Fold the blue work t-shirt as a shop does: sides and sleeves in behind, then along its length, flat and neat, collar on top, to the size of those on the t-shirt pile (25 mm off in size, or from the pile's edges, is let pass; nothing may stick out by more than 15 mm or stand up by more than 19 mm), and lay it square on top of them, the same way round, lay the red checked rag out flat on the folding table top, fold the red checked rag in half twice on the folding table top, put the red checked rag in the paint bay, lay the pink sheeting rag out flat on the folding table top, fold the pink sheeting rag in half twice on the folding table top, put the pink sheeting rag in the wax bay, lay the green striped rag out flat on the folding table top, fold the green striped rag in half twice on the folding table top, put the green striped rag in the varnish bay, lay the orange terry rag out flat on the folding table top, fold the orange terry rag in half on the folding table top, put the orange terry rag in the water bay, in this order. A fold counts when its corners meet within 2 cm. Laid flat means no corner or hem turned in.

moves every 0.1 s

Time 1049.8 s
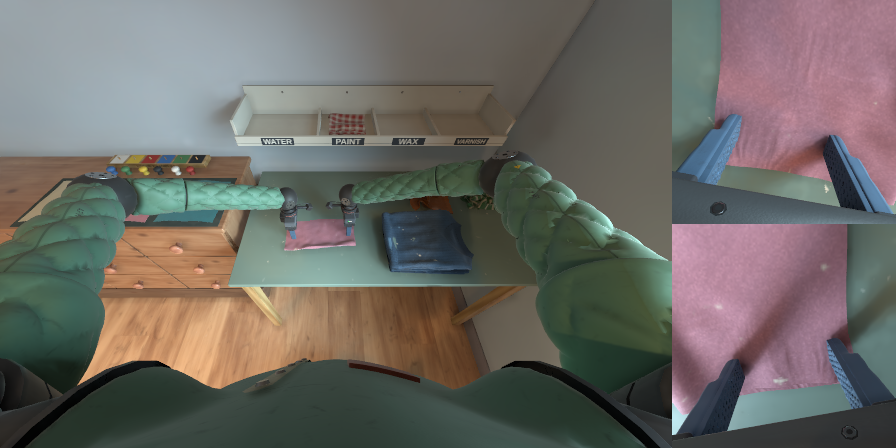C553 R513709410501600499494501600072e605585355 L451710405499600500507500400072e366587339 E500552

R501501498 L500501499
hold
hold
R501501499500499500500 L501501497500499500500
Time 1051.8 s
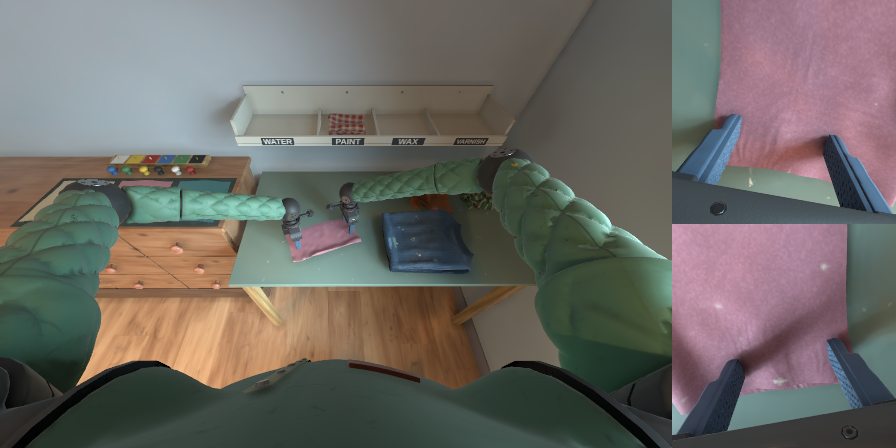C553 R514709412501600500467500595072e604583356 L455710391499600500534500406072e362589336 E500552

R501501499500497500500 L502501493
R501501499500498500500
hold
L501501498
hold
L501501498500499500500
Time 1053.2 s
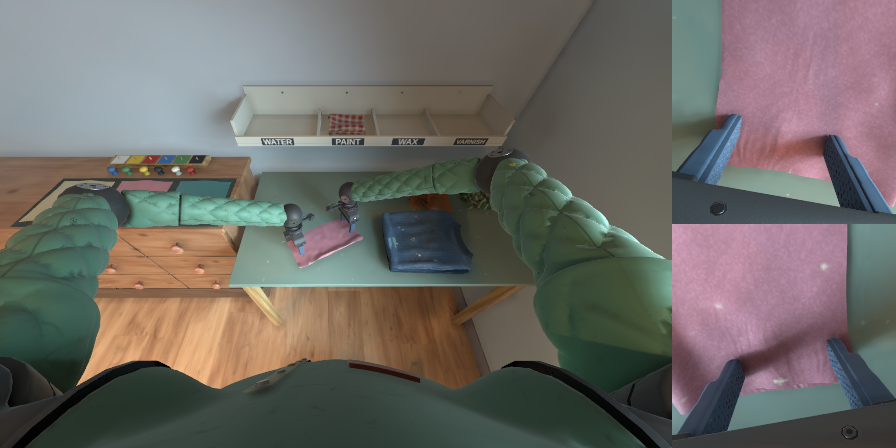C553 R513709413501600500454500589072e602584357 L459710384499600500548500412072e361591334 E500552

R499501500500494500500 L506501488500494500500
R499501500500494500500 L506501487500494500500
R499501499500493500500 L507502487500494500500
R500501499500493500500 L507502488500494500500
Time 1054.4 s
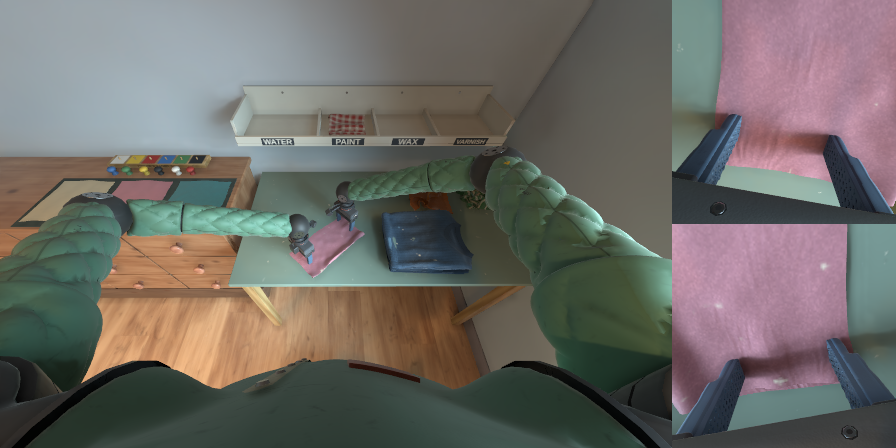C553 R511710414501600501431500573072e599583358 L466710371500600500570500428072e361596332 E500552

R498501498500494501500 L508501488500494500500
R497501498500493500500 L508501488500494500500
R497501499500493500500 L508501489500494500500
R497501499500494500500 L508501489500494500500
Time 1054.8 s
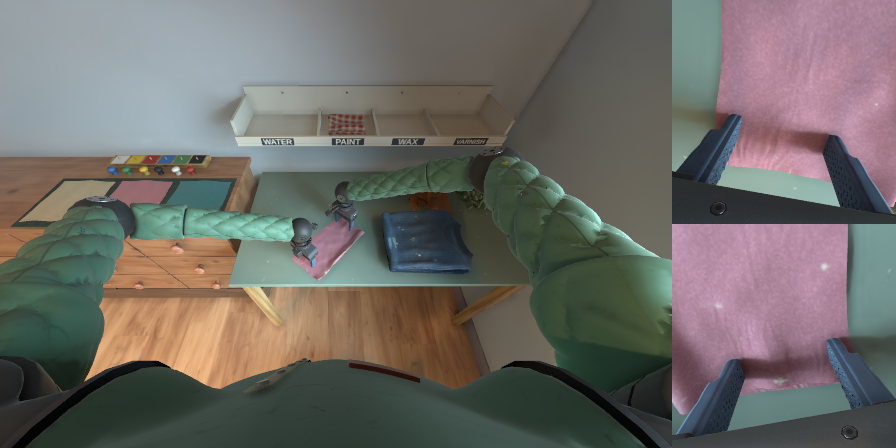C553 R509709414501600500425500566072e598583358 L469710367500600500576500435072e362599331 E500552

R497501498500494500500 L508502490500494500500
R496500498500494500500 L508502490500494500500
R497500498500494500500 L508502489500493500500
R497500498500493500500 L508502489500493500500
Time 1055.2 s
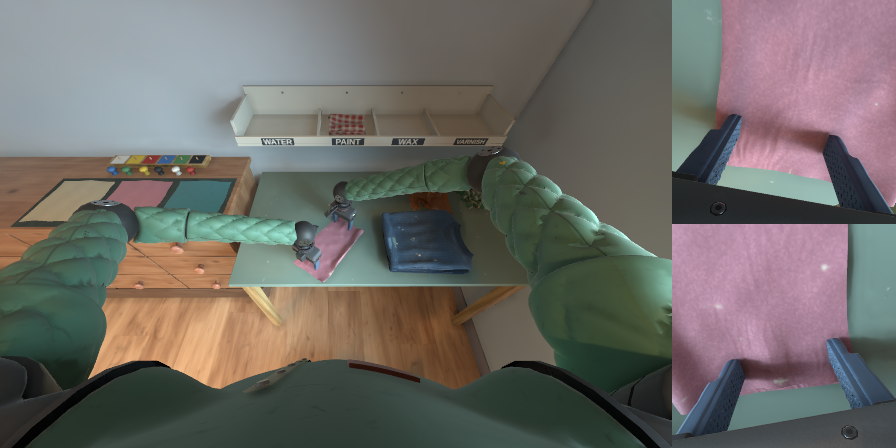C553 R508709414501600501419500559072e597583358 L472710363500600500582500443072e363601330 E500552

R497500498500493500500 L509502489500494500500
R497501498500494500500 L509502489500494500500
R497500498500494500500e489505502 L509502490500494500500
R497500497500493500500 L509502490500493500500
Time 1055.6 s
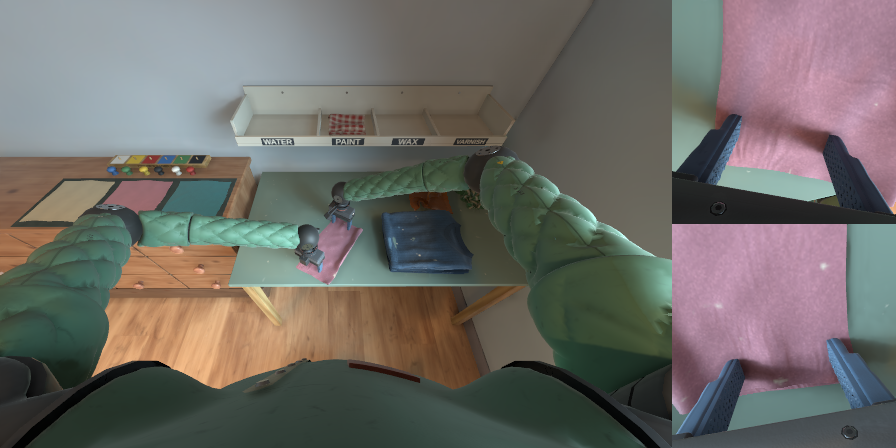C553 R506709414501600501414500551072e596583359 L475710360500600500587500450072e364604330 E500552

R496500497500493500500 L510502490500493500500e509507503
R496500496500494500500 L510501490500494500500
R496500496500494500500 L509501491500494500500
R496500496499493500500 L509501490500493500500
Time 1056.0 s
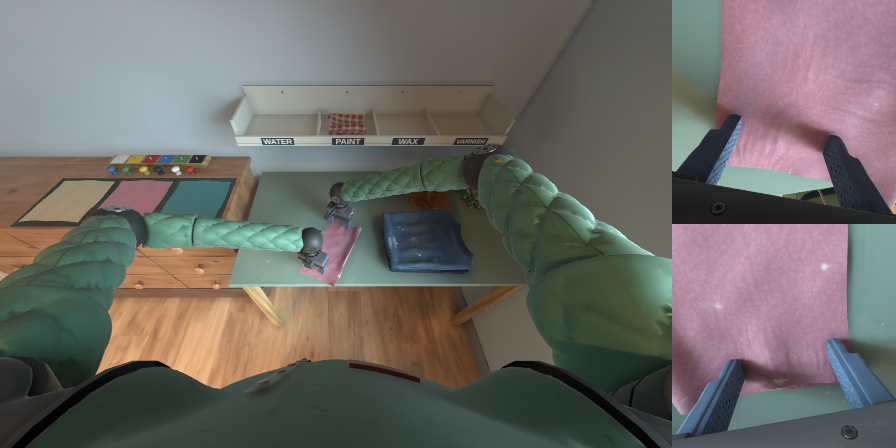C553 R504709413501600501409500542072e595583359 L479710356500600500591500459072e366606330 E500552

R496501496499493500500 L510501491500493500500
R497501496500493500500 L510501491500494500500
R497501496500493500500 L510501491500494500500
R496501496500493500500 L511501491500493500500
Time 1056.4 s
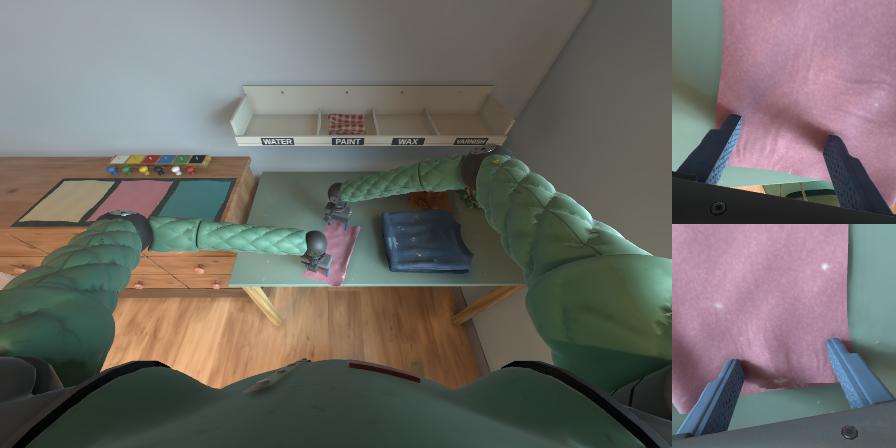C553 R503709412501600501405500533072e593583360 L483710353500600500595500468072e368609330 E500552

R496500495500494500500 L511501491500493500500
R496501495500494500500e490504501 L511501492500494500500
R496501495500493500500 L510501492500493500500
R495501494500493500500 L509501491500493500500
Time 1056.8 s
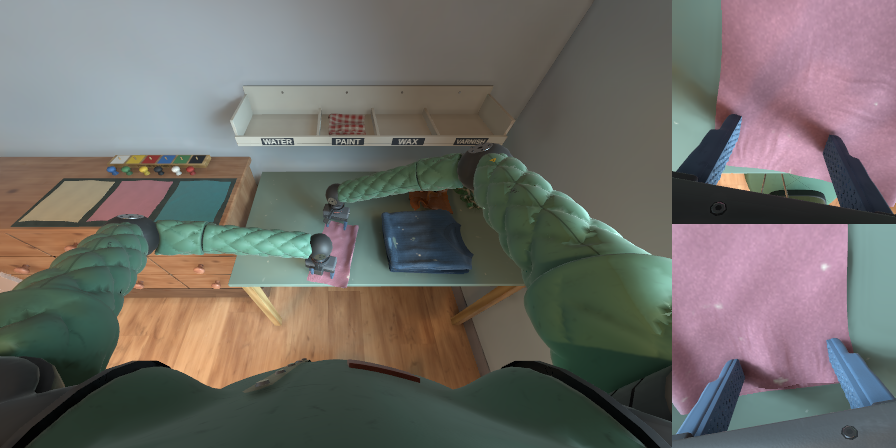C553 R500709411501600501403500523072e592582360 L487710350500600500598500479072e370612329 E500552

R495501494500493500500 L510501491500493500500
R495500494499493500500 L511501492500493500500
R495501494499493500500 L511501492500493500500e510507502
R495501494500493500500 L511501492500493500500
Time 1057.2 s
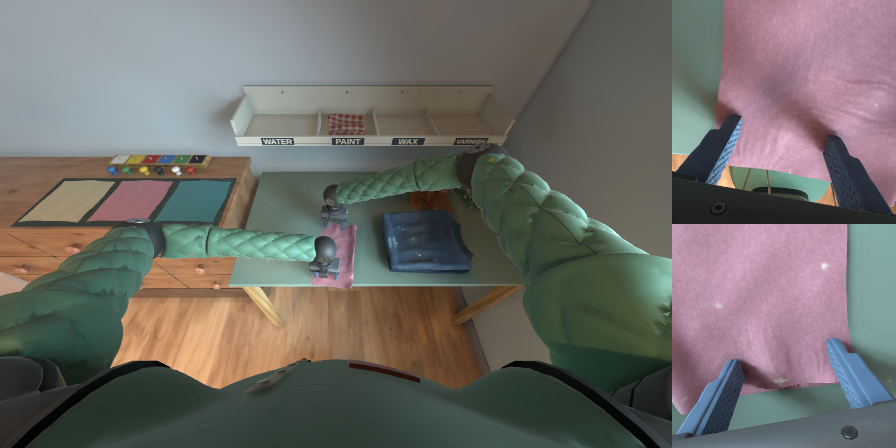C553 R498709409500600501401500513072e590582360 L491710347500600500599500489072e373615329 E500552

R495501493500492500500 L511501492500493500500
R496500493500493500500 L510501492500493500500
R496500494500494500500 L509501494500494500500
R497501496500496500500 L507501495500496500500
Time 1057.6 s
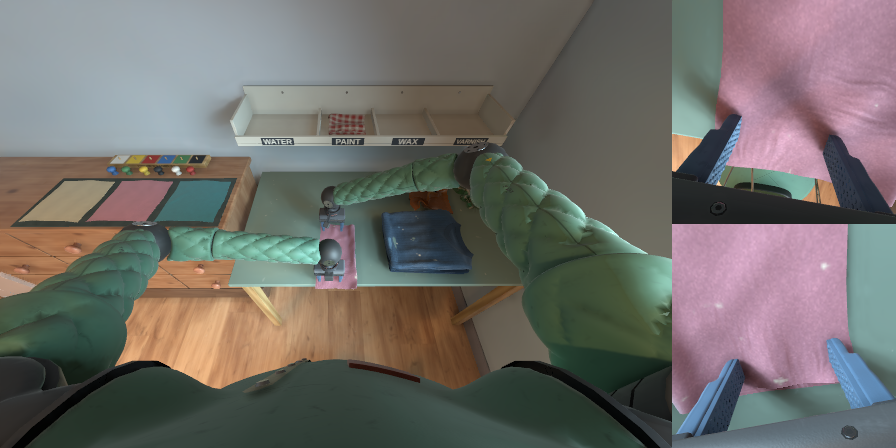C553 R496709407500600501400500503072e589582361 L494710345500600500600500499072e375618328 E500552

R499501497500498500500
L502501497
hold
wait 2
R501497498 L501497499
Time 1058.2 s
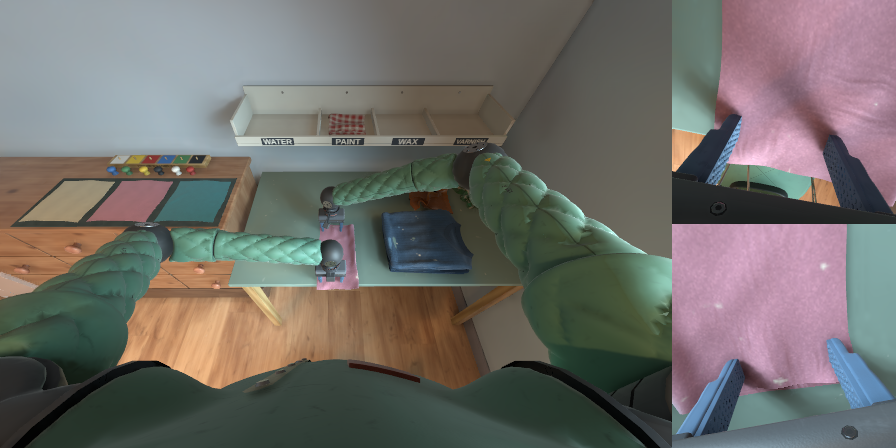C553 R496709407500600501400500501072e589582361 L495710344500600500600500500072e376619328 E500552

R501493498 L501493499
R501488498e497496502 L501488499
R501484498500501500497 L501485499500501500503
R502483497503506501500 L499484499503506501500
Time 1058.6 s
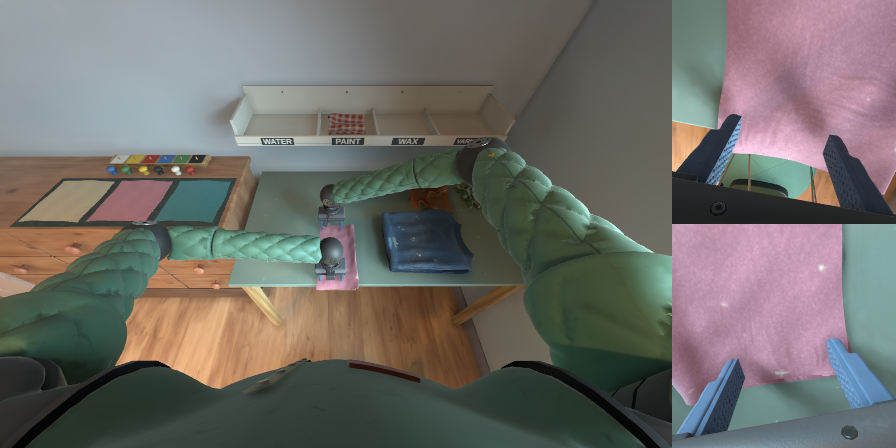C553 R496705406500600501400500502072e590579361 L495705344500600499600500499072e375617328 E500552

R505485495506511502494 L497485499506511502495e499487509
R509486491507514502500 L494487498507514502500e496485508
R513486488507515502500 L491488496507515502489e493486505
R515486485507515502500 L489488495507515502500e491486503
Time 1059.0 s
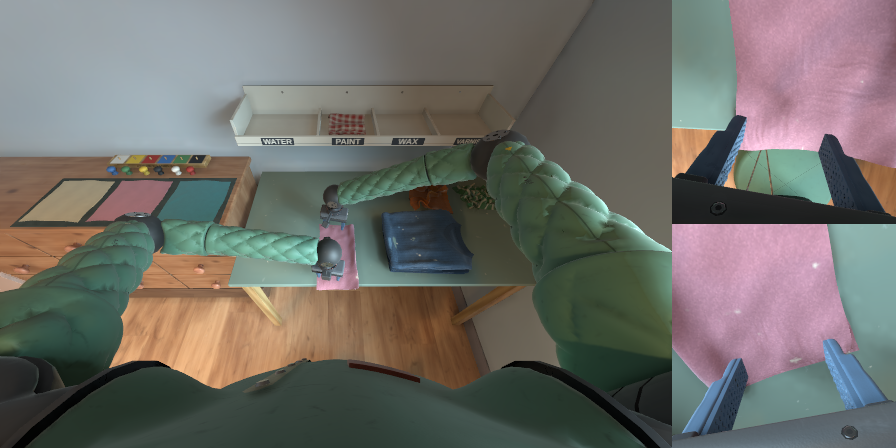C553 R499699403499599511402496521066e598574360 L492700343498600510598504480064e373612331 E500552

R517486483507515502495 L488489495508515502497e490486502
R516489482507515502500 L488491495508515502500
R515492481507515502497 L490493494507515502500
R514494481508514503500 L491495495507514504500
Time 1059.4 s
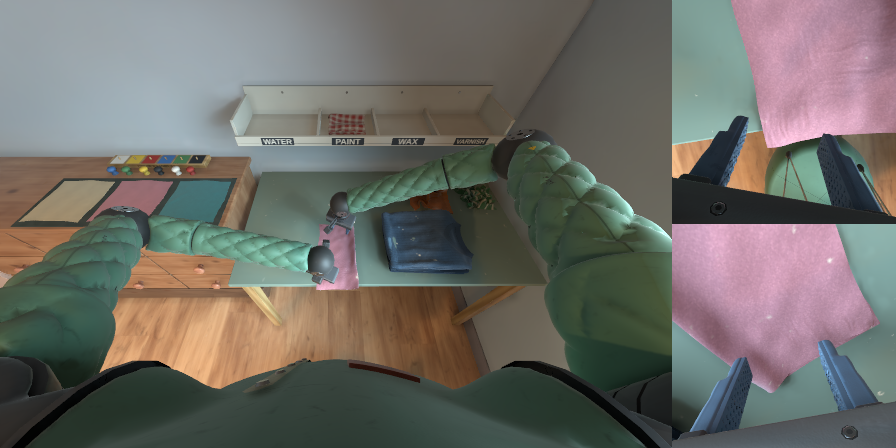C553 R505695395499598522410490543058e609573357 L487696342499598521591510459061e367606331 E500552

R513496481508514504500 L493497495508513505495
R511498481508513505500 L495497495509513506500
R511498481509513506495 L495497495509513507500e505493508
R510497480509513507500 L495497495509513507500e505492509
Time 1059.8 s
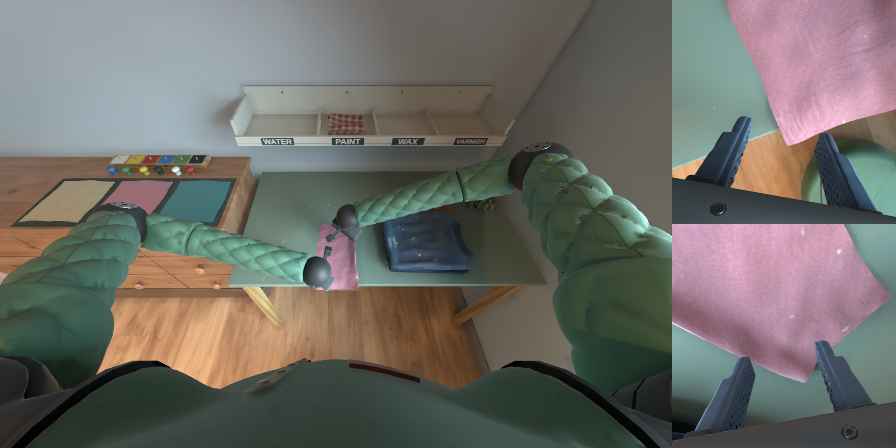C553 R510694387498594535422477558053e619578351 L484695340496594534579524444056e368604333 E500552

R509496479509513507497 L495497496509513507495e504493507
R509497478509512506500 L494497495509512507500e504494506
R510497478509512506500 L495497495509513506500
R509498478509513506500e513521485 L496498495509513506500
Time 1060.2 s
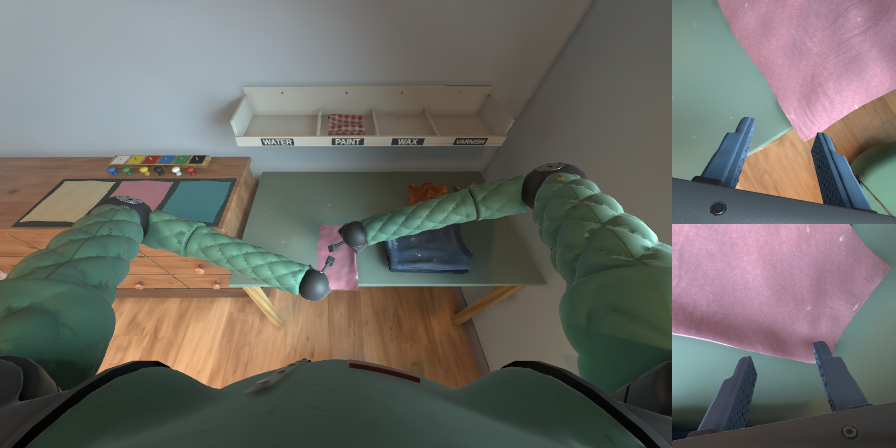C553 R514693379497588547437461567050e628586344 L481695338496588547564539434051e369602336 E500552

R508498476509513507495e511523484 L497497494509513507495
R506498475510513507500e509524484 L498497494509512507500
R505498475510513506500 L499497495509512507500
R504498475509511506500 L499498494509512507500
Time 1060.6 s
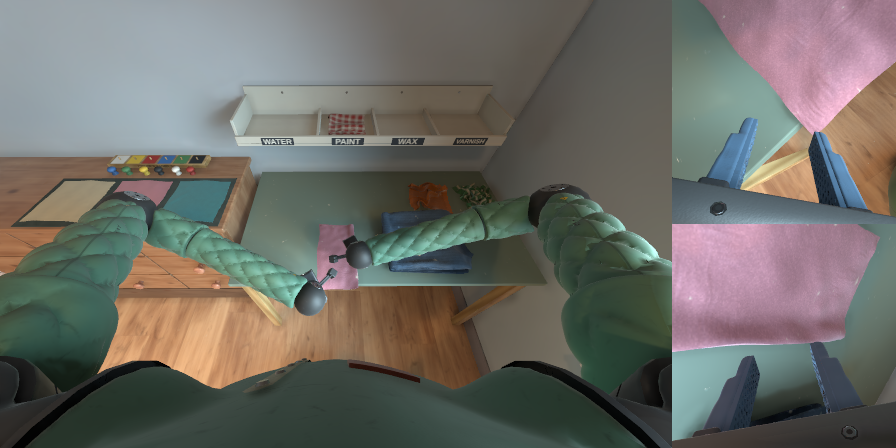C553 R516692369499580560456446572045e632596337 L480693337497580560546554429046e372600338 E500552

R503498473509509507496 L500499494509512507496e505503501
R501498471509507508500 L501500494510512508500e501512494
R501501468509504508500 L501501494510511508500e499517490
R501503465510503508500 L501502493510511508500e499519488
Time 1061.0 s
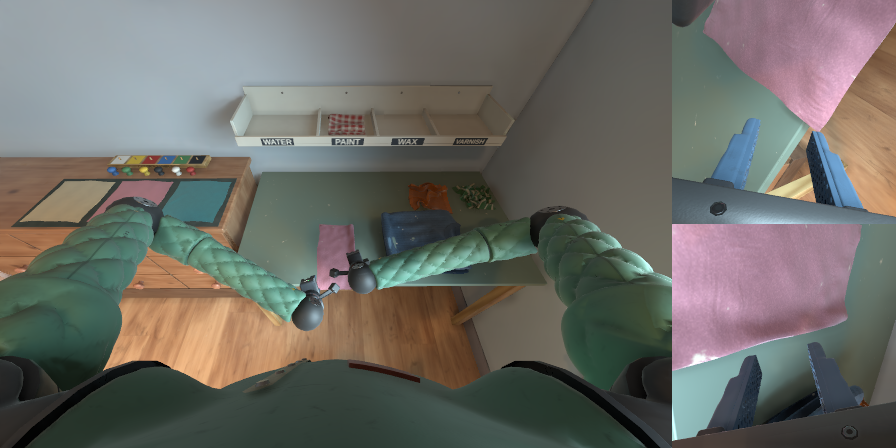C552 R517692356497571570471432568041e636606329 L481694334500571571526568432042e373605337 E500552

R501504464510503508497 L502504494510511508497e499518488
R501506465509503507507 L502506494510511509507e499518488
R500507466509503508500 L503507494511511509500e499518487
R500508468510503508500 L503508493511511508500e499518486
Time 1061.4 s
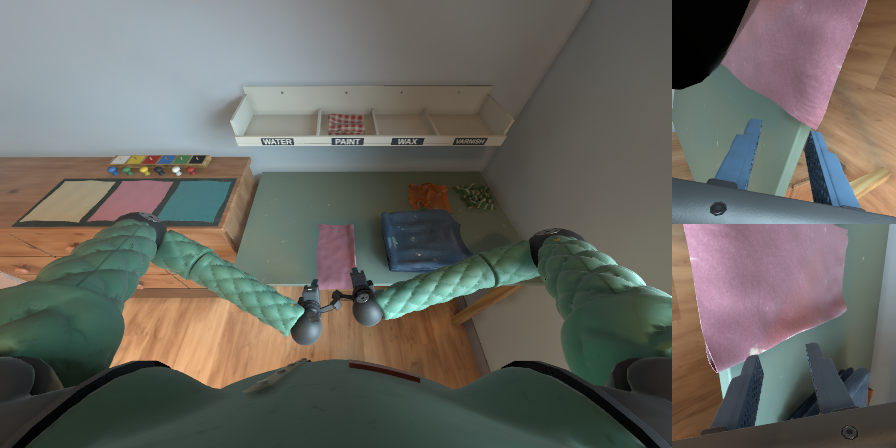C552 R518695342493560579483421559038e638617320 L482697333505559580505580441039e373614331 E500552

R501509471510503507500 L504508493510510507497e498518485
R501512475510502506500 L504510493511508506500e498521482
R499513481511501504503 L504511493512505504500e500524480
R498517484512500501500 L504515492512502502500e501528476
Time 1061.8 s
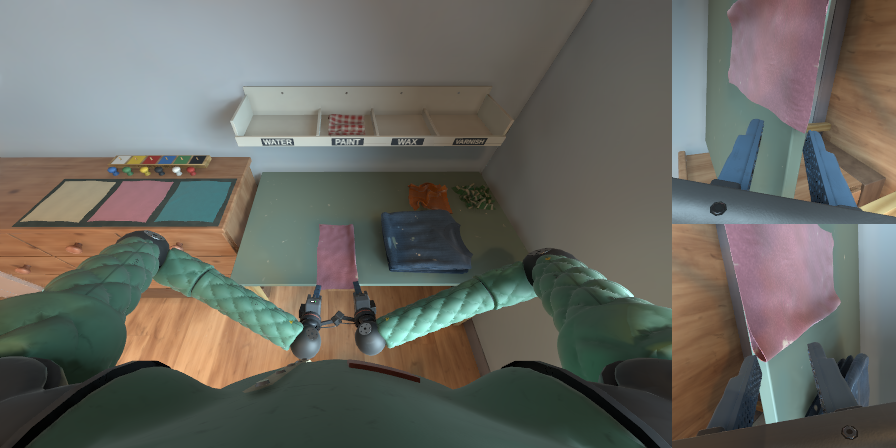C552 R518700331491546588492411546041e636627312 L483701330509546588491589455036e373624324 E500552

R497521486512500500495 L504518492512500500500e502531473
R498518492510500500500 L502516496510500499500e500526474
R499515497509500500500 L501514499509500500500e498521475
R500510500507500500500e494509494 L500510500507500500500e498515480
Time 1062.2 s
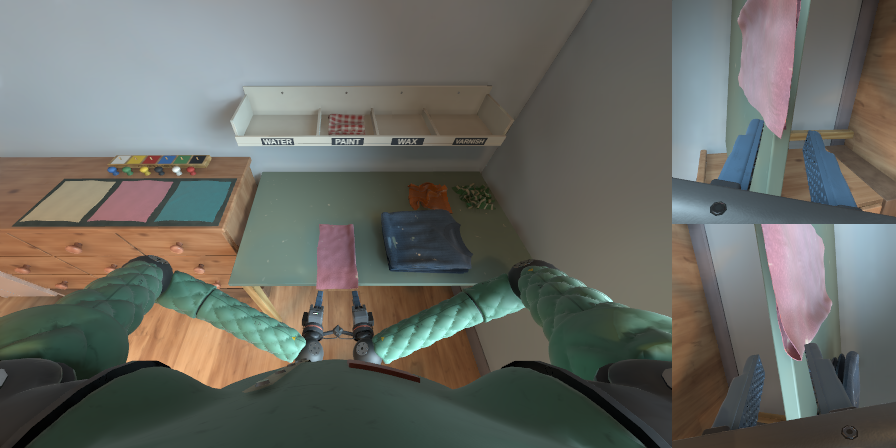C552 R517708328490532594492405531036e630635309 L485709329509532594490595469036e373636312 E500552

R500505501504500500500e499507492 L500505501504500500500e498508487
R501502501e501504494 L500502500502500500500e498504494
hold
hold
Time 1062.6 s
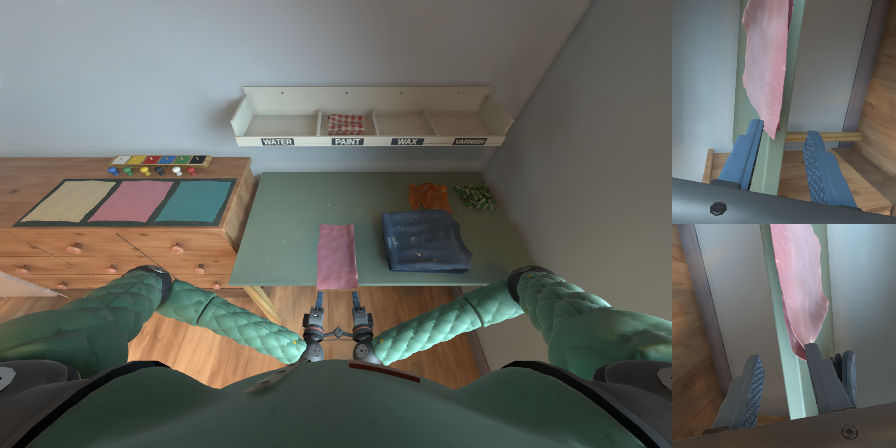C552 R517710329491528595492404528036e631637307 L485711329509528596490596473036e373638308 E500552

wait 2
R499499499
L499500500
R499500500
hold
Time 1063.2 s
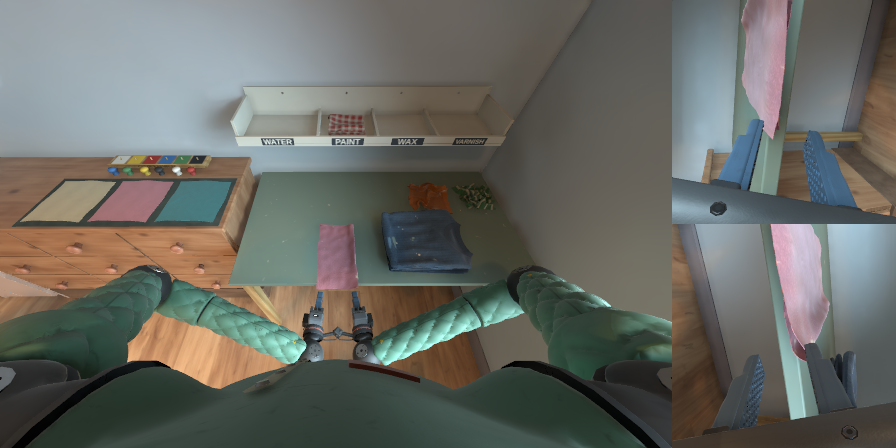C552 R517710329490528595492404528036e630637307 L485711329509528596490596473036e372638308 E500552

R500499499
hold
R500499500 L500499500
R500499504 L500499504
R499498509 L500498509
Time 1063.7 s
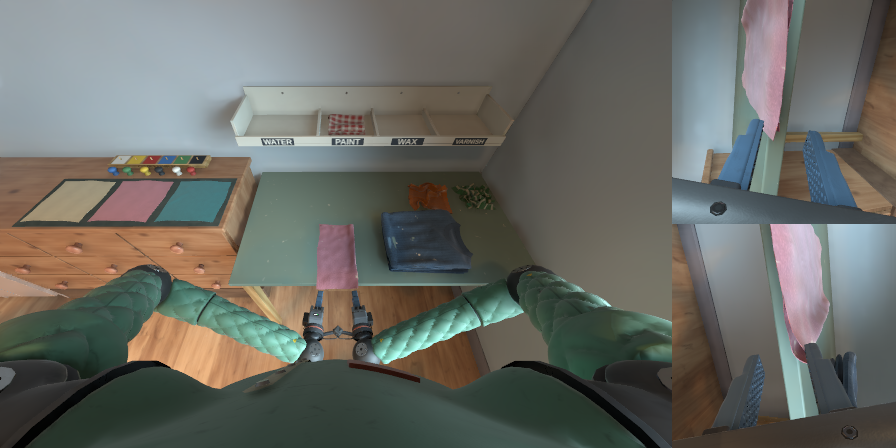C552 R517710330490528595492404528036e630637307 L485711331509528596490596473036e372638308 E500552

R500498512 L500498511
R501498512 L500498511
R501498511 L500498512
R500498511e498495508 L500499511e500494507
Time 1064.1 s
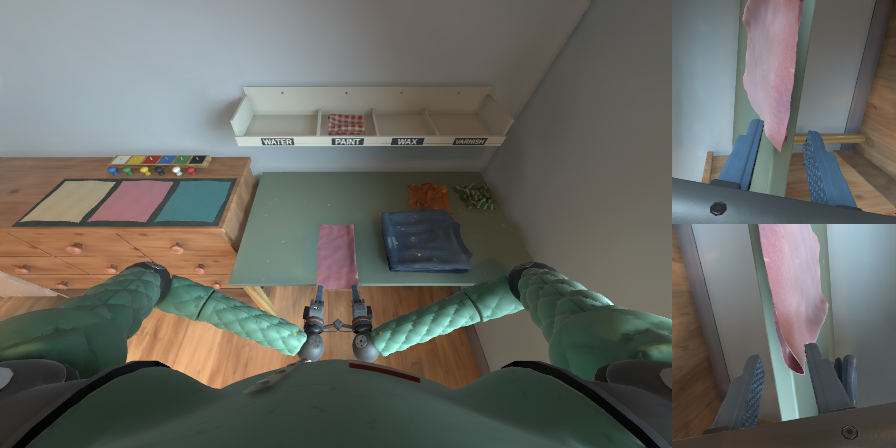C552 R517710336490528595492404528036e631635308 L485711336509528596491596473036e372637310 E500552

R500498511 L499499511e501494508
R500499510500500500492 L499499510500500500492
R500498506 L500499506
R499497501500500500484 L500498501500500500484
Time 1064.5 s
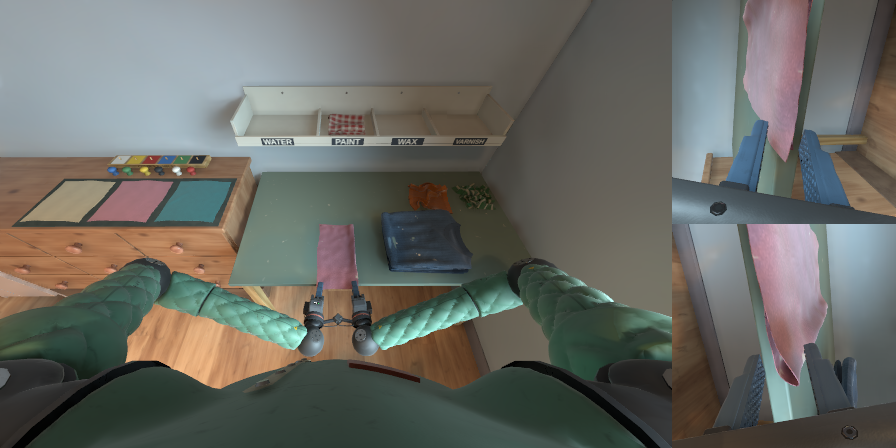C552 R517710339490528595492404528024e631633310 L485711340509528596491596473020e372635311 E500552

L500497499
R500498499500500500493 L500496500500500500493
R500498500
R500497501500500500493 L500497500500500500496
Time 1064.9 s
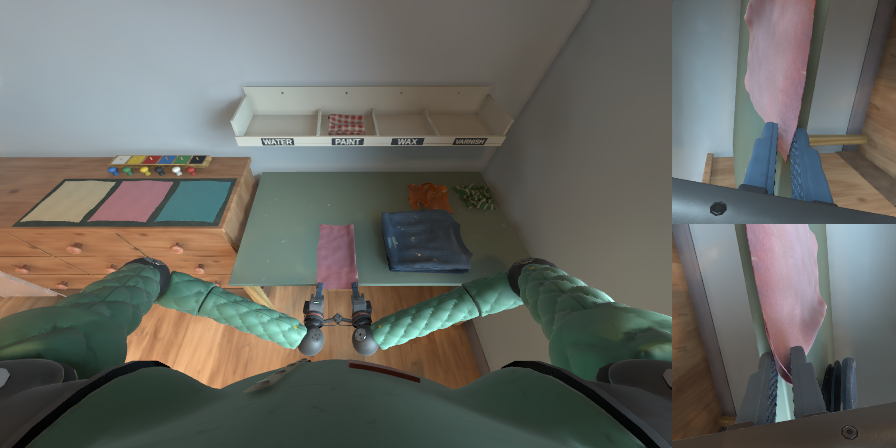C552 R517709340490529595492404528004e631633310 L485710340509528595491596473007e372635312 E500552

R500497500501500500493 L500496500
R500497500501500500495 L500496501501501500493
R499498500 L500497501
R499497501 L500497500500500500500
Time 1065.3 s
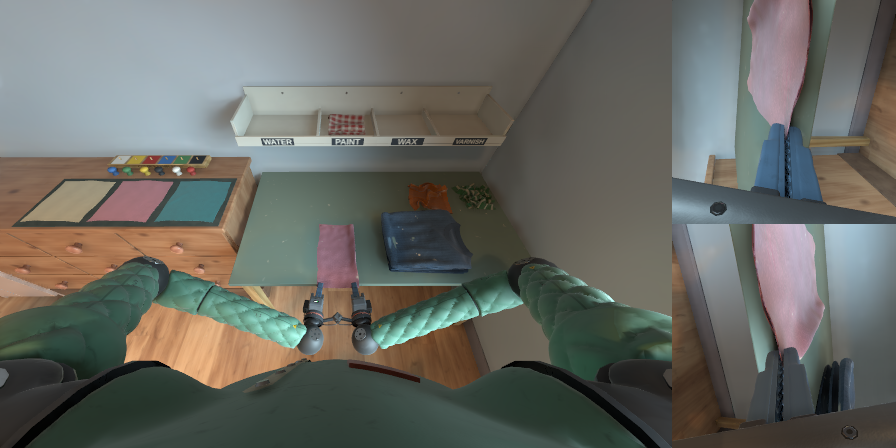C552 R517709340490528596492404527002e631633310 L485709341510528596490596473002e371634312 E500552

L500498500
hold
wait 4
L500498499
hold
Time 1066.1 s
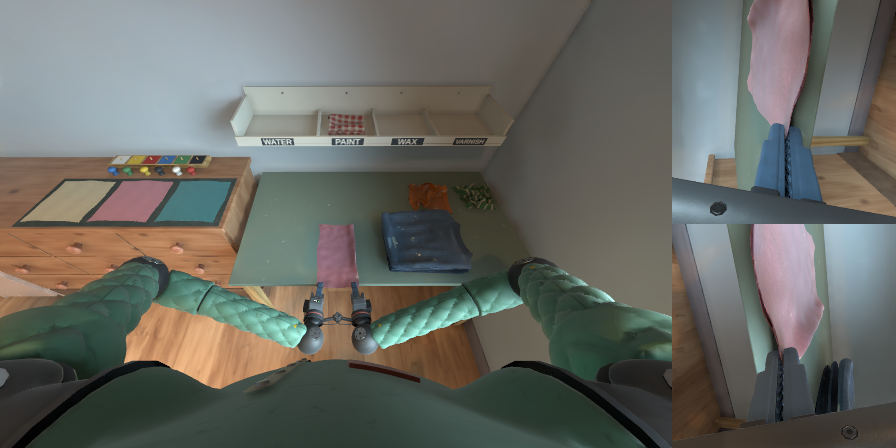C552 R517708340490528596492404527002e631633310 L485709341510528596490596473002e371634312 E500552

L500498499
hold
hold
R500498500496500500500 L500497500497500500500
R500496501492500500500 L500495501493500500500
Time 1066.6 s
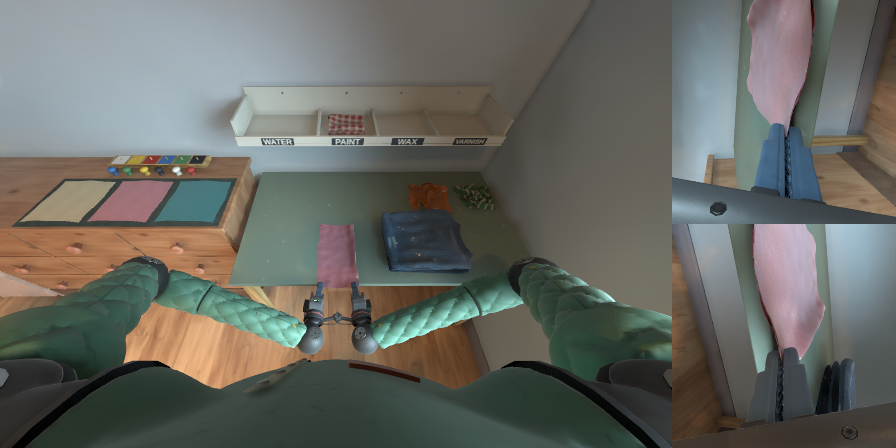C552 R517708340490530595492405530002e631633310 L485708341510530595490595471002e371634312 E500552

R500492502489500500500e508487507 L499492502488500500500e491486507
R500489503486500500500e510483510 L500490503485500500500e490483509
R500488504484500500500e511481510 L500489504484500500500e489482510
R500488504483500500500e511480510 L499489503483500500500e489481509
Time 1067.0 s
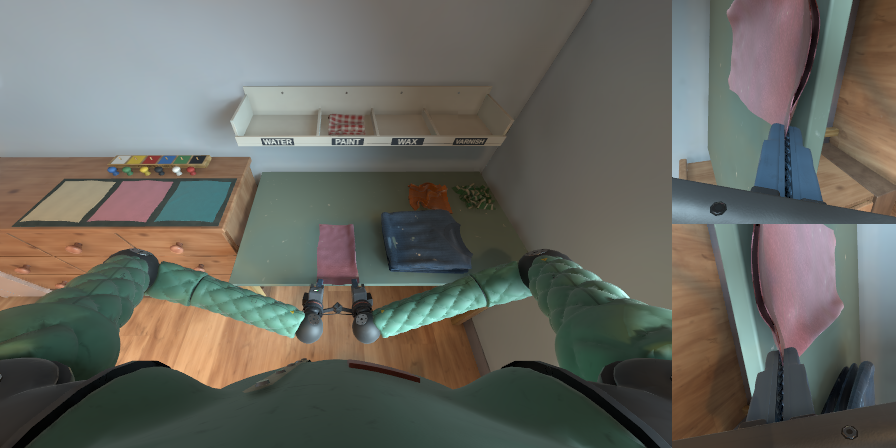C552 R517704342491549587492413548002e636626313 L484704342510549587490587452002e366627315 E500552

R500487504484500500500e509480511 L500488503484500500500e490480510
R499486505483500500500 L500486504484500500500e491479511
R499486505483500500500 L500486505484500500500e492479512
R500484506484500500500 L500484507483500500500e493477513
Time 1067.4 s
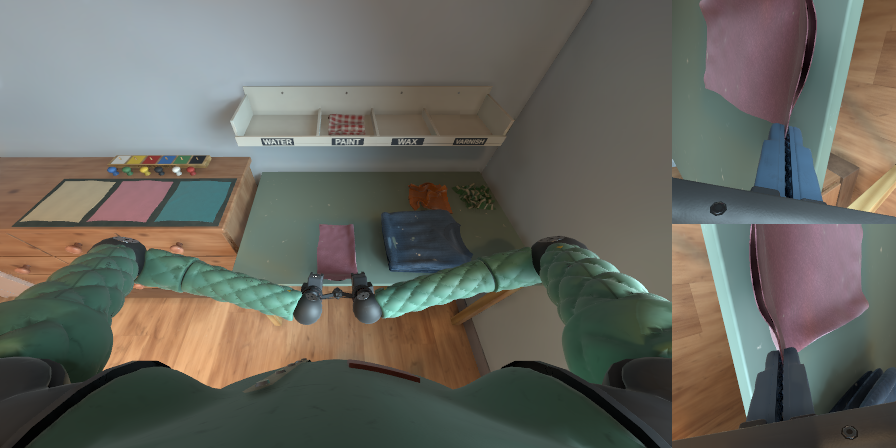C552 R517699344491569572492427568002e640617318 L484699344510568573490573433002e362619319 E500552

R500483507484500500500 L500482508483500500500e494476514
R499482509484500500500 L500481509484500500500e495475515
R499480512484500500500 L500480511484500500500e496473516
R500479514484500500500 L500480513484500500500e497472516
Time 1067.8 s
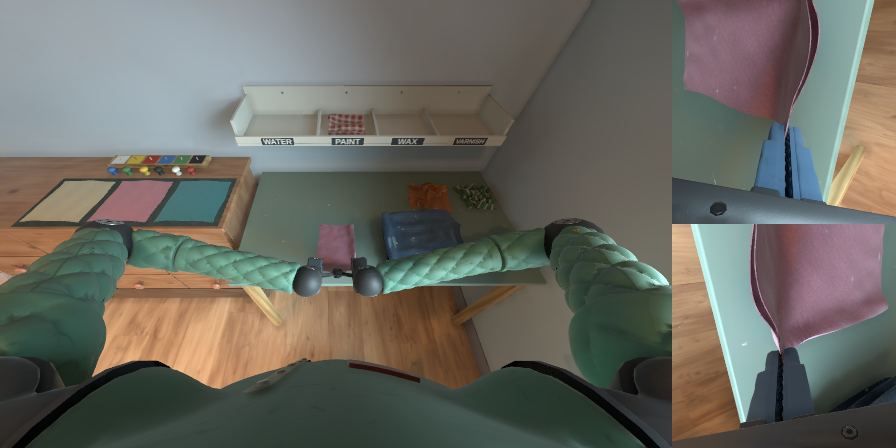C552 R517691348490584553492446584002e642607323 L484692348510584553490554417002e359608325 E500552

R501480514483500500500 L500482515484500500500e499473516
R500483515483500500500 L500484516483500500500
R500484518485500500500 L500484519484500500500
R500484521485500500500 L500484521485500500500
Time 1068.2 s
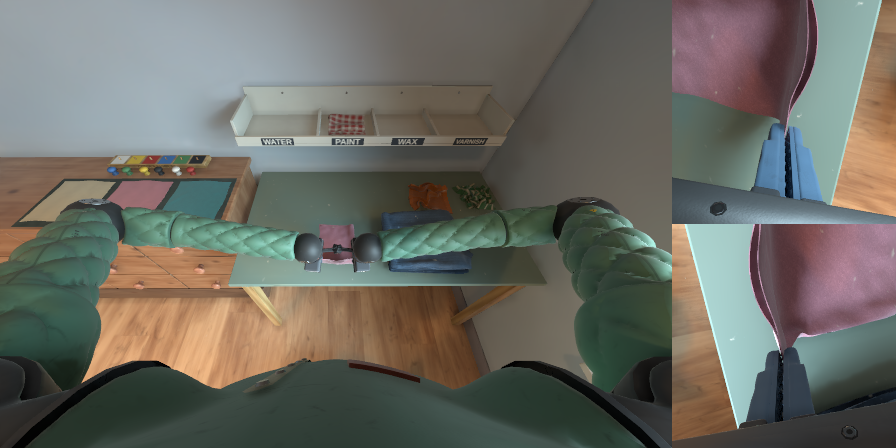C553 R517684356490594531492468594002e643595329 L484685356510595531490532406002e359597331 E500552

R500487522485500500500 L500487523486499500500
R500490524486500500500 L500489524486499500500
R501492525486500500500 L500491525486500500500
R501495525486500500500 L500494526486500500500
